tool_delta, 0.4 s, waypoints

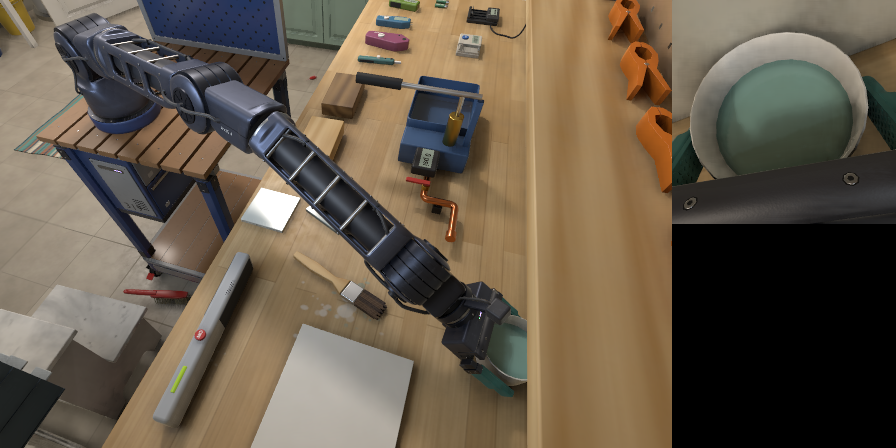R 278 606 194, 74 56 -38, -46 0 -89, 110. Camera 637, -1 79 61, 100 1 0

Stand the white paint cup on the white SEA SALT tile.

R505500497500500499474
